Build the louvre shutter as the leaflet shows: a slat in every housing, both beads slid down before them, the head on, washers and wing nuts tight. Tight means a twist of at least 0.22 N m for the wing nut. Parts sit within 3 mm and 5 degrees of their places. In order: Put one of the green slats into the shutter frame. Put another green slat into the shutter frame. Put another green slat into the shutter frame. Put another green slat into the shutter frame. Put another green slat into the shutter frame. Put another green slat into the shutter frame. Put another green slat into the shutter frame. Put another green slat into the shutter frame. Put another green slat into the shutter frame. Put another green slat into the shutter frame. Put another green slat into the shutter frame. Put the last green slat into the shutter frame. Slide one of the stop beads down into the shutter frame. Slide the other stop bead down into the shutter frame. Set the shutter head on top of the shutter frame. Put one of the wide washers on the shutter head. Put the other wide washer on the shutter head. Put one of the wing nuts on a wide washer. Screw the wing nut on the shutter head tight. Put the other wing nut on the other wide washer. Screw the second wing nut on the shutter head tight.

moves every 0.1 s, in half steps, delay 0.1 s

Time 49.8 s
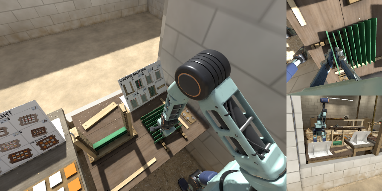C552 R540707334506599511450494586012e535552307

R522522507
R506508501
hold
hold
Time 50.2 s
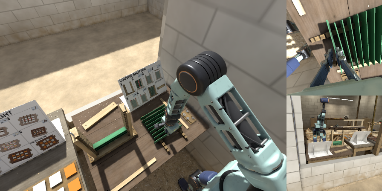C552 R546711336509600504451501587012e538557313

R498514501
R496530501497500500500
R496534501
R497530500
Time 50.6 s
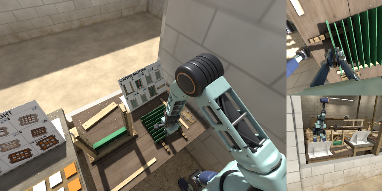C552 R546714336509600503450502587012e537560314

R500522500
R502516499
R500508500
hold
